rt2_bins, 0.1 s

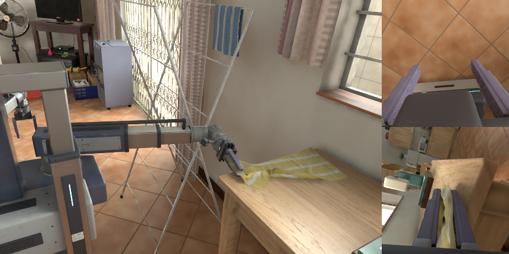R -353 -713 784, -98 18 -13, 16 20 -97, 14. L 654 -42 577, 0 0 -100, 0 -100 0, 80. Camera -990 -148 1343, 78 -45 -43, -47 -88 5

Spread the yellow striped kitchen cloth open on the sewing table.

0 129 132 127 128 128 128 210 128 128 128 128 128 128 0
